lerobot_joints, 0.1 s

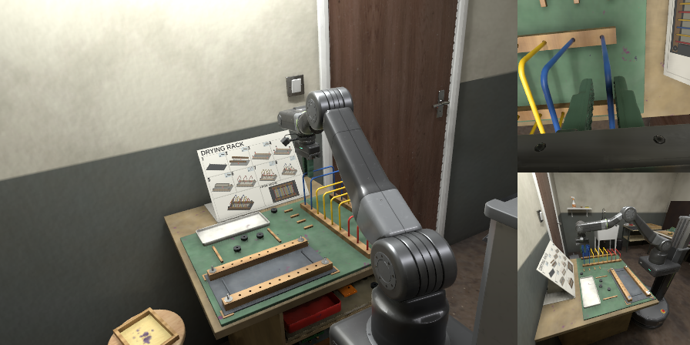R joints 10 63 35 0 82 81, 748 -187 159, -1 -1 -100, 100 -1 -1, 20. Torso joints 459. Base. Camera -362 469 690, 86 -35 -37, -41 -91 -10
{"j1.pos": 9.8, "j2.pos": 62.5, "j3.pos": 35.3, "j4.pos": -0.4, "j5.pos": 82.3, "j6.pos": 80.7, "grip.pos": 18, "t1.pos": 458.7, "forward.pos": 0.0, "left.pos": 0.0, "turn_left.pos": 0.0}

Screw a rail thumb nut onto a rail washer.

{"j1.pos": 9.7, "j2.pos": 61.6, "j3.pos": 34.9, "j4.pos": -0.4, "j5.pos": 83.2, "j6.pos": 79.3, "grip.pos": 18, "t1.pos": 458.9, "forward.pos": 0.1, "left.pos": 0.0, "turn_left.pos": 0.0}
